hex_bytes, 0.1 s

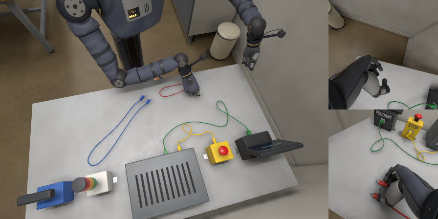R 199 827 476, 30 91 28, 32 18 -93, 12, tips 18 28 106, 18 66 107, 6 43 74, -10 40 66, -22 39 59. L 473 719 516, -9 61 -79, -50 -71 -49, 14, tips 17 -27 106, 17 -68 108, 6 -44 74, -10 -40 66, -21 -40 59. Base. Camera 826, 2 92 38, 100 -2 0

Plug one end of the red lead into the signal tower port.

800800800800800800F3B800800800800800800800800800800800800800800800800800800800800800DA8800800800800800800800800800800800800800800800800800800
